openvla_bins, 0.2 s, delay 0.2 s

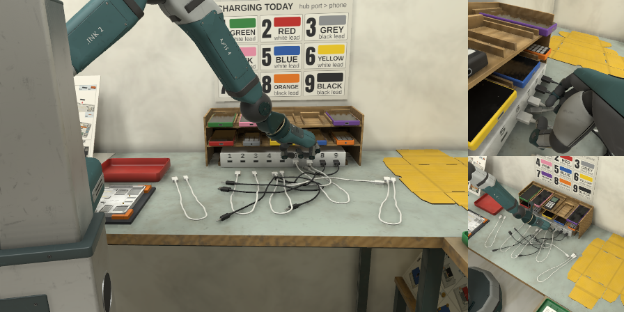R 179 9 1072, 6 66 75, 100 -1 -8, 11, tips 17 28 106, 17 65 108, 7 44 75. Base. Camera 1178, -3 -96 -29

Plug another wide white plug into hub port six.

138 132 93 117 132 131 30 128 128 128 128 128 128 128 128 128 128 128 128
